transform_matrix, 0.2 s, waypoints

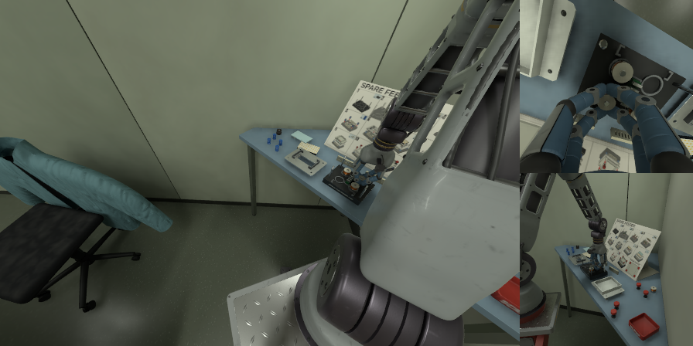R 597 -322 50, 0 0 -100, 63 78 0, 0, tips 19 -5 147, 18 6 147, -18 6 147, -18 -5 147. Base. Camera 307 166 527, 66 -21 -73, -30 -95 0
matrix: -0.775 0.631 -0.002 0.597 0.631 0.775 -0.001 -0.322 0.001 -0.002 -1.000 0.050; gripper: 0.000; thumb: 0.019 -0.005 0.147; index: 0.018 0.006 0.147; middle: -0.018 0.006 0.147; ring: -0.018 -0.005 0.147
base: 0.000 0.000 0.000

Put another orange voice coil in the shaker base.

matrix: -0.774 0.633 0.000 0.597 0.633 0.774 -0.002 -0.322 -0.001 -0.001 -1.000 0.048; thumb: 0.019 0.004 0.142; index: 0.018 -0.009 0.140; middle: -0.018 -0.008 0.140; ring: -0.018 0.009 0.140
base: -0.001 0.000 0.000
